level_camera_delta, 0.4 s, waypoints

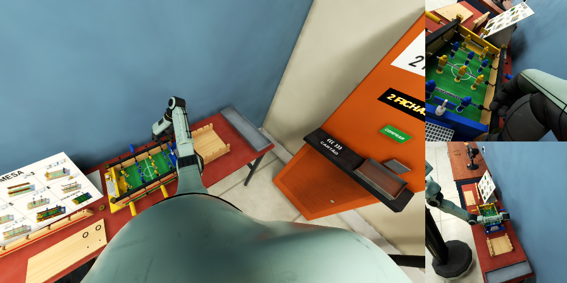R -292 701 528, 0 100 0, -95 0 -32, 42, tips 18 24 149, 30 85 150, 8 85 150, -13 49 79. Base. Head -23 54. Camera 815, 0 80 59, 100 0 0

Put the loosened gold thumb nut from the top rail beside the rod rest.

R506504522500499500498t502502500i500500500m500500500r500500499 B500500500
